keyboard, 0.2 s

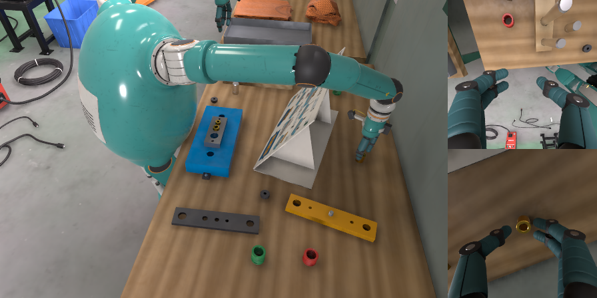R 442 739 716, 1 100 0, 62 0 78, 35, tips 0 -26 145, 12 25 146, -12 26 146. L -11 570 1291, 1 100 -1, -32 0 -95, 45, tips 0 32 145, 12 -31 147, -12 -30 147. Base. Camera 784, -1 71 70, 100 1 0

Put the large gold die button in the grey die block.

R> f8 z4 L> x1
